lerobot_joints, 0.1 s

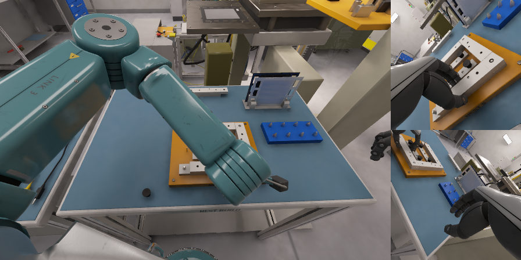R joints 95 85 -78 118 102 -58 -14, 451 -322 137, 3 3 -100, 71 71 4, 29, tips 15 25 124, 23 68 125, 6 69 125. L joints 106 6 -107 126 62 -105 139, 382 30 44, 1 4 -100, -94 -34 -3, 29, tips 15 -23 124, 24 -67 125, 7 -68 125. Torso joints 255. Base. Head 18 50. Camera 163 24 445, 61 20 -76, 31 -95 0
{"right_j1.pos": 95.0, "right_j2.pos": 85.0, "right_j3.pos": -77.8, "right_j4.pos": 118.1, "right_j5.pos": 101.8, "right_j6.pos": -58.5, "right_j7.pos": -13.8, "right_grip.pos": 30, "right_thumb_x.pos": 14.9, "right_thumb_y.pos": 24.5, "right_thumb_z.pos": 124.5, "right_index_x.pos": 23.4, "right_index_y.pos": 68.4, "right_index_z.pos": 125.3, "right_middle_x.pos": 6.5, "right_middle_y.pos": 68.7, "right_middle_z.pos": 125.3, "left_j1.pos": 106.1, "left_j2.pos": 6.2, "left_j3.pos": -106.6, "left_j4.pos": 126.2, "left_j5.pos": 62.3, "left_j6.pos": -104.6, "left_j7.pos": 139.4, "left_grip.pos": 31, "left_thumb_x.pos": 15.3, "left_thumb_y.pos": -23.2, "left_thumb_z.pos": 124.2, "left_index_x.pos": 24.3, "left_index_y.pos": -67.4, "left_index_z.pos": 125.5, "left_middle_x.pos": 6.5, "left_middle_y.pos": -67.8, "left_middle_z.pos": 125.0, "t1.pos": 254.8, "forward.pos": 0.0, "left.pos": 0.0, "turn_left.pos": 0.0, "pan.pos": 17.9, "tilt.pos": 49.9}

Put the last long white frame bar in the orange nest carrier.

{"right_j1.pos": 95.0, "right_j2.pos": 85.0, "right_j3.pos": -77.8, "right_j4.pos": 118.1, "right_j5.pos": 101.8, "right_j6.pos": -58.5, "right_j7.pos": -13.8, "right_grip.pos": 30, "right_thumb_x.pos": 15.0, "right_thumb_y.pos": 24.3, "right_thumb_z.pos": 124.4, "right_index_x.pos": 23.4, "right_index_y.pos": 67.9, "right_index_z.pos": 125.3, "right_middle_x.pos": 6.4, "right_middle_y.pos": 68.5, "right_middle_z.pos": 125.3, "left_j1.pos": 106.8, "left_j2.pos": 6.6, "left_j3.pos": -105.6, "left_j4.pos": 126.5, "left_j5.pos": 63.3, "left_j6.pos": -105.0, "left_j7.pos": 138.9, "left_grip.pos": 41, "left_thumb_x.pos": 15.3, "left_thumb_y.pos": -18.4, "left_thumb_z.pos": 124.2, "left_index_x.pos": 24.3, "left_index_y.pos": -74.1, "left_index_z.pos": 125.5, "left_middle_x.pos": 6.5, "left_middle_y.pos": -73.4, "left_middle_z.pos": 125.0, "t1.pos": 254.8, "forward.pos": 0.0, "left.pos": 0.1, "turn_left.pos": 0.0, "pan.pos": 17.9, "tilt.pos": 49.9}
